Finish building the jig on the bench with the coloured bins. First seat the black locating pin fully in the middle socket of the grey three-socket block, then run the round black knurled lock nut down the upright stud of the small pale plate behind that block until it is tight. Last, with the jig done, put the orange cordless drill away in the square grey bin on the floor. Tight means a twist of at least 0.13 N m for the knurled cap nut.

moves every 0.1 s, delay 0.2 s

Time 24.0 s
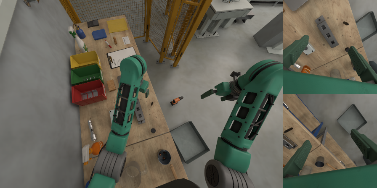C569 R599632293498600502599502489104e571604209 L493639304505600502588496453104e469613219

hold
B500498502
B501491509
B502482518
B502474528
B503466537
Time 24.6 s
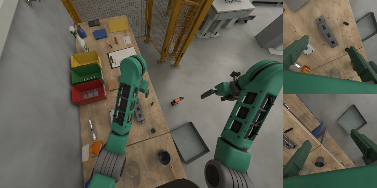C569 R599632293498600502599502489104e570604208 L493639304505600502588496454104e468613219

B505458545
B506451551
B507445557
B508440563
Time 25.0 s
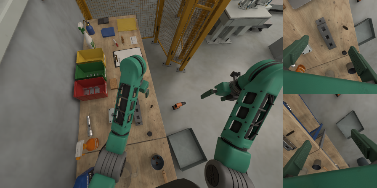C569 R599632293498600502599502489104e568604207 L493639304505600502588496453104e467613219

B508437568
B509433571
B510431573
B510430575
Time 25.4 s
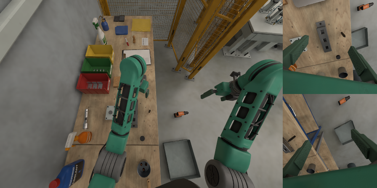C569 R599632293498600502599502489104e568604206 L493638304505600502588496454104e466613219

B510430575
B509432573
B509434570
B509437566
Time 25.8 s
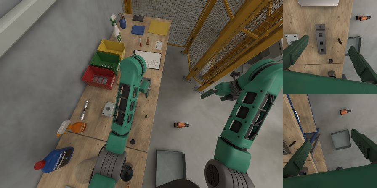C569 R599632293498600502599502489104e568604206 L493639304505600502588496454104e466613219

B508442562
B506448555
B505454549
B504461541
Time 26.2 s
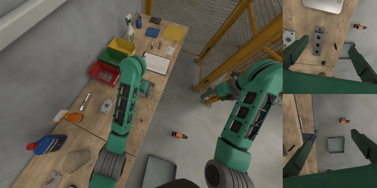C569 R599631293498600502599502489104e568604207 L493638304505600502588496454104e467613219

B504469533
B502478524
B501486515
hold
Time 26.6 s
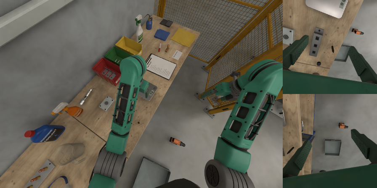C569 R599631293498600502599502489104e570604208 L494639304505600502588496454104e468613219

hold
hold
hold
hold
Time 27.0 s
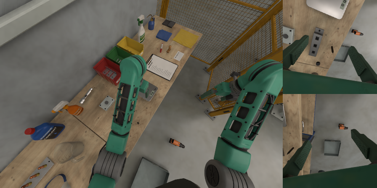C569 R599632293498600502599502489104e571604209 L493639304505600502588496454104e469613219

hold
R490505495500498500500 L492501492500499502500
R478510490500496500500e495513486 L483503483501497504500
R464517482500494500500 L472505472502495507500
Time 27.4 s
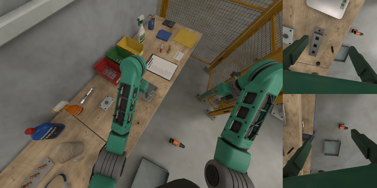C569 R599632293498600502599502489104e571604209 L493639304505600502588497454104e469613219

R457520479500493500500 L466506466502494508500
R452522476500492500500 L462506462502494509500
R450523476500492500500 L459507460502494510500
R450523476501492501500 L459506460503494511500
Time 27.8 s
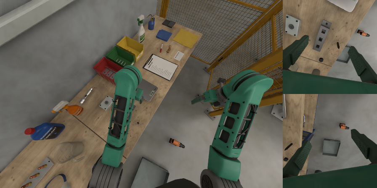C569 R585638286499600502600501497104e568610200 L482640293496600504591506460104e466616209

R450523477502492501500 L460506461503493511500
R450523477503492502500 L459506461503493510500
R450523477503492502500 L459506460503493510500
R449522478505492503500 L459505460503494510500
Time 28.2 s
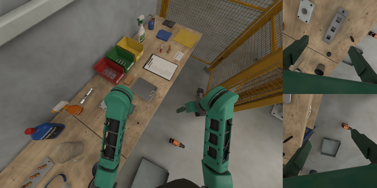C569 R564647276498600504600501509104e569617187 L466643277481598508593520469104e461620190

R449522479508492504500 L460506460503494510500
R448522479511492506500 L459506460504493510500
R448522480513492506500e524502484 L459506460504493510500e491480440
R447521480515492507500e550493490 L460506460504494510500e493478439
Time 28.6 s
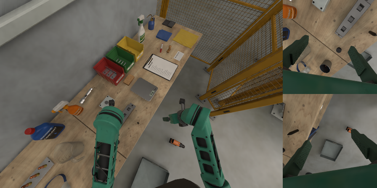C569 R544656267494599513598504520104e578622176 L450645261468594510592534478104e457624172

R446520481516492507500e553488502 L458506459505494510500e496487442
R448522479515492506500e533491504 L461506459506494510500e499505449
R448520482516492506500 L464504465505494509500
R448521484517492505500 L470502472504495507500
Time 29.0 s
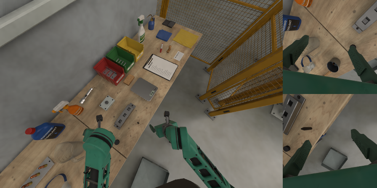C569 R523665259483594530595506532104e597621173 L434647245455588513588546488104e454620150

R451524484518492505500 L478502478502497505500
R457530493517492505500e507504526 L488501488501499503500e502504486
R465535502515493505500e496511524 Le501507495
R478533509512495503500 L500500500
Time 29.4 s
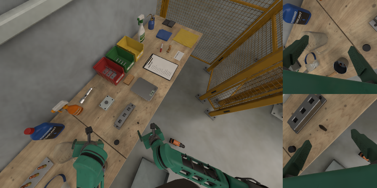C569 R504673252473584548590504543104e609621188 L423647234447584514584554495104e456619134

R486526511510496502500
R495515507
hold
hold
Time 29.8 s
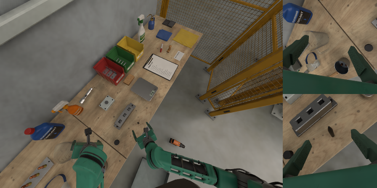C569 R495685255467574558587500550104e607625194 L423647234446583515584555496104e456621133

R501501501
hold
R499505504500500500487
R496511511
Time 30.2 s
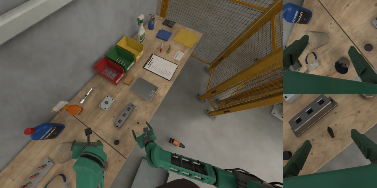C569 R495686255466574558587500550104e607625194 L423647234446583515584555496104e456621133

R492519518500500500460
R489524523
R488525522501500500460
R490522519501500500460
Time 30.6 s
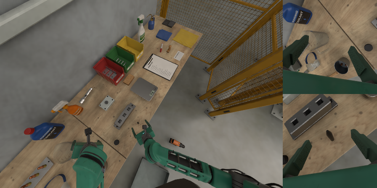C569 R493691261467574558587500550101e603627193 L423647234446583515584555496104e456621133

R493516512500500500460
R497508506500500500466
hold
hold
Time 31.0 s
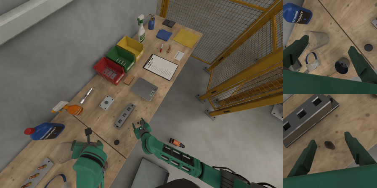C569 R489699267466574559587500550066e595631193 L423647234446583515584555496104e456621133

hold
R500500500500500500460
R500500500500500500460
R500500500500500500460
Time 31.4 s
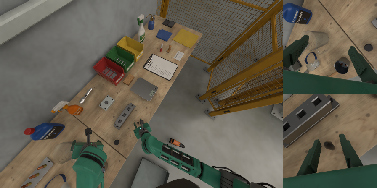C569 R489699267466573559587500550044e595631193 L423647234446583515584555496104e456621133

hold
hold
hold
hold
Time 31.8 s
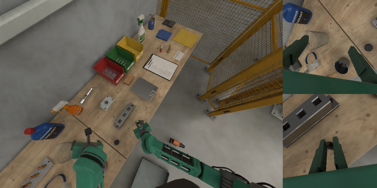C569 R489699267466573559587500550016e595631193 L423647234446583515584555496104e456621133

hold
R500498500
R500491500
R499481500
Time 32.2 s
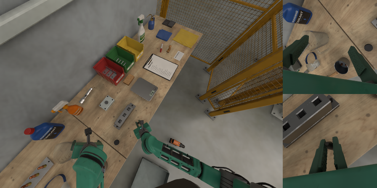C569 R489699267466573559587500550015e595631193 L423647234446583515584555496104e456621133

R498469500
R494462501499500500500
R480465503
R466476504
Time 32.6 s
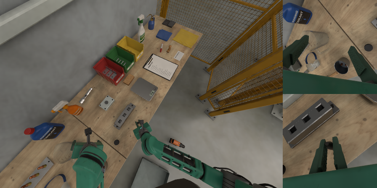C569 R489691267466573559587500550015e596630193 L423647234447583515584555496104e456621133

R457488505
R458495505
R466500504
R476500503
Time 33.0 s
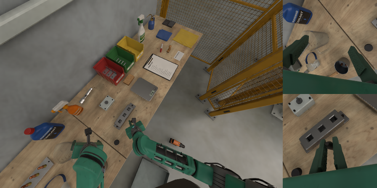C569 R476682269467574558587500550015e587632197 L423647234446583515584555496104e456621133

R487500501
hold
hold
hold
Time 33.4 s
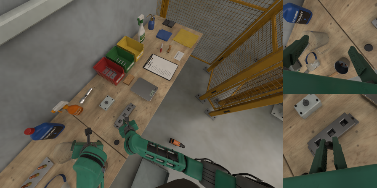C569 R467683270467574558587500550015e578634201 L423647234446583515584555496104e456621133

R495500510
R490500520500499501500
R484501530
R484503532
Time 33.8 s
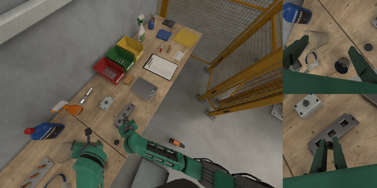C569 R466683272466574558587500550015e577634202 L423647234446583515584555496104e456621133

R488508524501500500500
R494512512
R499512503
hold
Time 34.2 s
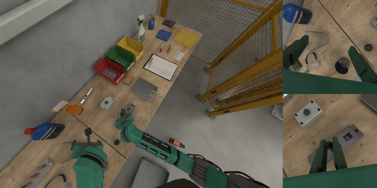C569 R460685283465573558586500551015e568635205 L423647234446583515584555496104e456621133

hold
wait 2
R500501500
R500503500
R500505499
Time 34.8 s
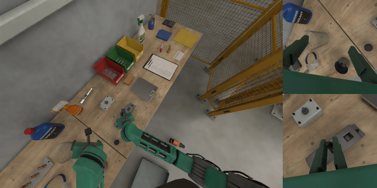C569 R460687283465573559586500551015e567635205 L423647234446583515584555496104e456621133

R499506499
R499506500
R500506500
R501506500
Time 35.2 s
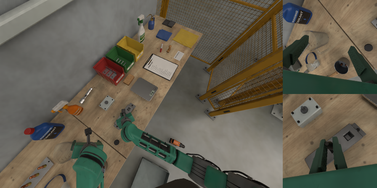C569 R460689283466573559586500550015e567635205 L423647234446583515584555496104e456621133

R501506500
R500506500
R499506500
R500506500
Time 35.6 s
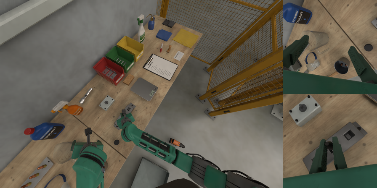C569 R460691283466573559586500551015e567635205 L423647234446583515584555496104e456621133

R500505500
R500505500
R500506500
R500506500
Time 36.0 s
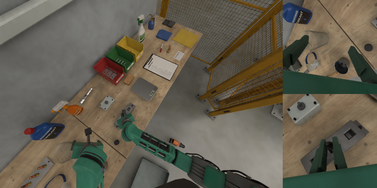C569 R460694283466573559586500551015e567636205 L423647234446583515584555496104e456621133

R500506500
R500506500
R500506500
R500505499
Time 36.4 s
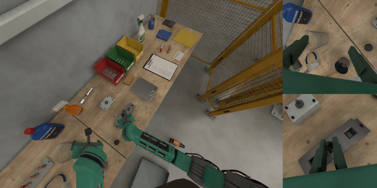C569 R460696283466573559586500551015e566636205 L423647234446583515584555496104e456621133

R500500500
hold
hold
hold
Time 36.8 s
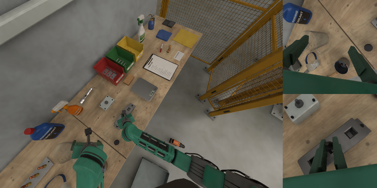C569 R460697283466573559586500551015e566636206 L423647234446583515584555496104e456621133

hold
hold
R500500499500500500527
hold
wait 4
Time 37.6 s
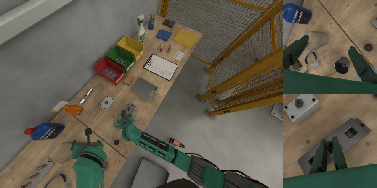C569 R460697283466573559586500551016e566636206 L423647234446583515584555496104e456621133

hold
hold
R501498499500500500503 L501501500500499500500
R505491493 L503505499502496498500
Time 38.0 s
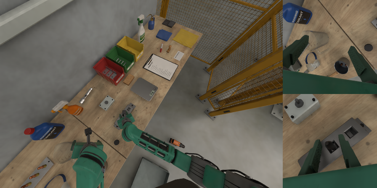C569 R460697283465573559586500551042e566636206 L423647234446583515584555496104e456621133

R509482487500500500505e507499497 L506509498503493496500e500507501
R517472481500501500500e523497490 L509515497505488493500
R523464484500502500508e527496488 L511518497506485492500
R532462496500505500500e526495488 L513521496507483491500
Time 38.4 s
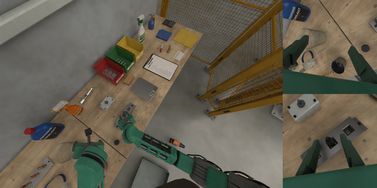C569 R462692279466574558586500550050e569635204 L424650233449585513586552503104e456621134

R537464512501507500509e520495489 L513522496507483491500
R541466522501509500500e516495488 L513521497507483491500
R543468525501510500508e512496488 L513521497507483491500
R543468526501510500500 L514521496506483491500
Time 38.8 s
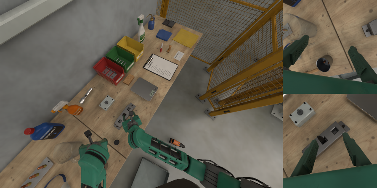C569 R475677279469573561590500544064e579633200 L429658232456589511588539527104e456623133

R542469526501510500508 L513521496505483492500
R542467527501510500500 L513521496504482492500
R542468526500510500508 L513521497504482492500
R543468526500510499500 L513520496504482491500
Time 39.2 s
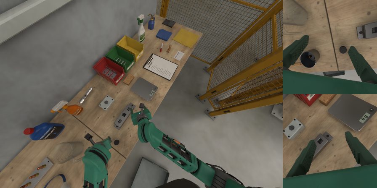C569 R492664289477572565595501532076e583631195 L434666230465593509582526551104e456624132

R543468526501510499508 L512520496504482491500
R542468526501510500500 L512520497504481492500
R542469526501510500508 L511522497503481492500
R542468526501509500500 L511523497502481492500
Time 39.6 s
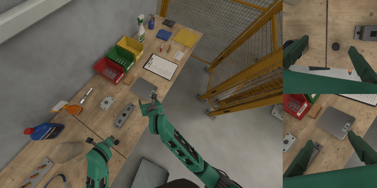C569 R509651299486572568598500520089e582630191 L439674229474596506569514571104e456625131

R542468525501509499508 L510523497502481492500
R541469524501509499500 L510522498502482493500
R538471522501509500504 L509522497502482493500
R530477518500508500500 L509522497501481492500
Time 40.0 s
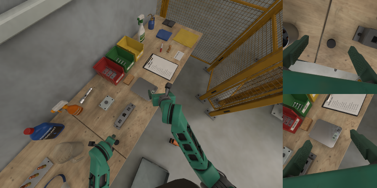C569 R525639309494571570600500508101e578629191 L444683228484599504548505588104e457625131

R521483513500506500500 L509522498500481492500
R511492507 L508522498499482493500
L508520497499483494500
L507516497499486495500
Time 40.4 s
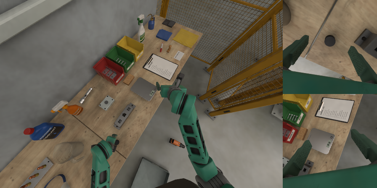C569 R536630316501571571600501498104e573629196 L447692227493600502524500597104e459626131

L505511499500490496500
hold
L501502499500498499500
L500500500
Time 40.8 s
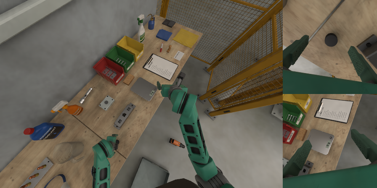C569 R537630316501571571600501498104e573629196 L450698226500600500506500600104e460627132

hold
L500500500500500500478
L500504501
L500511503500500500461
L501518504
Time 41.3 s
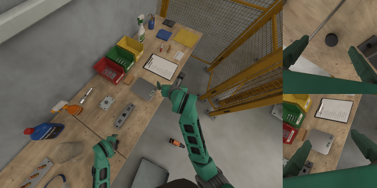C569 R537630316501571571600501498104e573629196 L450699226500600500505500600104e460627132

L501521503500500500460
L500520501501501500460
L500518501501500500464
L500513500
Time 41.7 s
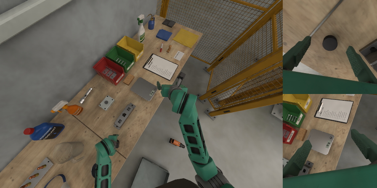C569 R537630316501571571600501498104e573629196 L450706227500600500506500600088e460628134

L500506500
hold
hold
hold
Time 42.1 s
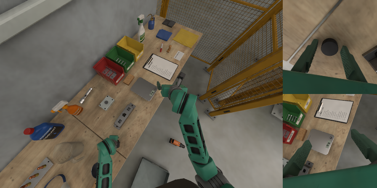C569 R537630316501571571600501498104e573629196 L450710227500600500505500600056e460629135

L500500501500501500460
L500500500500501500460
L500500500500500500460
L500500500500499500460
L500500500500500500460
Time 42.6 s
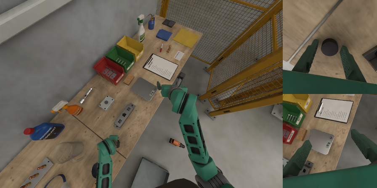C569 R537630316501571571600501498104e573629196 L450710227500600500506500600052e460629135

L500500500500500500461
hold
hold
L500497500
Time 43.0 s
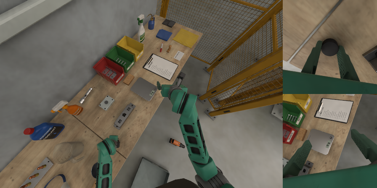C569 R537630316501571571600501498104e573629196 L450710227500600500506500600037e460629135

L500487500500496500500
L499475501500491500500
L498464505500486500500
L496461511499482500500
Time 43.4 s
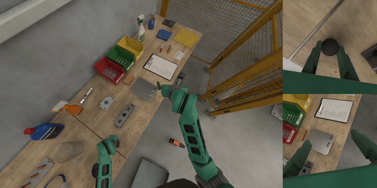C569 R537630316501571571600501498104e573629196 L450707227500600501502499600037e460628134

L492468522499480500500
L488480534499480500500
L484491545499480500500
L482496551500480500500
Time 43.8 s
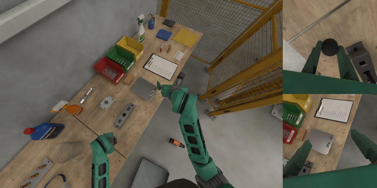C569 R537630316501571571600501498104e573629196 L448693233500600500478500597037e460629137

L480499553500480501500
L480499554500480501500
L480499554500480500500
L480499554501480500500
